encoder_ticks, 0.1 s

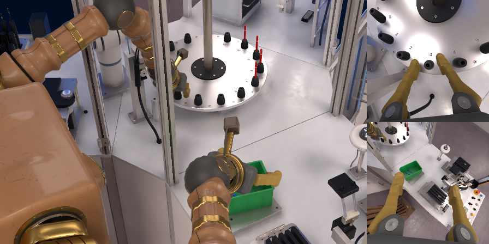R joints 159 58 39 141 78 36 57, 420 -164 1324, 64 43 -64, 53 -85 -4, 100. L joints 112 7 -11 90 64 13 152, 557 429 1007, 38 40 -83, 72 -69 0, 38. Torso joints 590. Camera -6 -807 2189, 30 65 -69, 89 -46 -4
3853,2709,2491,3650,2940,2461,2697,100,3323,2128,1919,3071,2775,2199,3773,38,590

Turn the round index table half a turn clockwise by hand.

3853,2711,2489,3650,2940,2462,2695,100,3382,2160,1964,3121,2672,2253,3778,38,590
